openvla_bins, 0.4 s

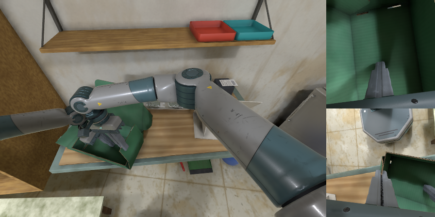R -165 163 614, 32 74 60, -89 3 45, 2. L -277 191 773, 33 64 70, -29 77 -57, 0. Base. Head 0 46. Camera 1538, 0 -69 -72

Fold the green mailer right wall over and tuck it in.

135 118 115 134 118 138 48 128 128 128 128 128 128 0 128 128 128 128 128
